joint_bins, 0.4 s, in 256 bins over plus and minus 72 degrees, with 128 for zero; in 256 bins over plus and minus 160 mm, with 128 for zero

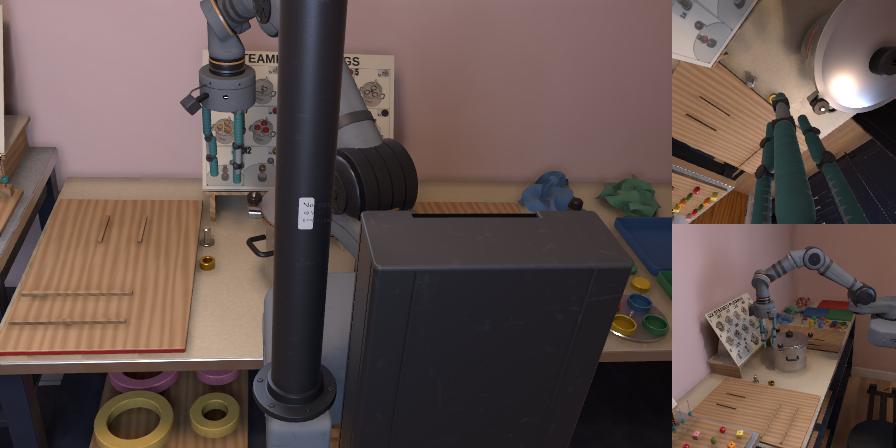R joints -22 -4 45 74 -21 73 9, 609 252 210, 0 -1 -100, -5 -100 1, 44. Torso joints 811. Base. Camera -600 219 864, 83 -12 -54, -11 -99 7

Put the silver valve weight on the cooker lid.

127 126 151 92 122 144 100 63 128 128 128 128
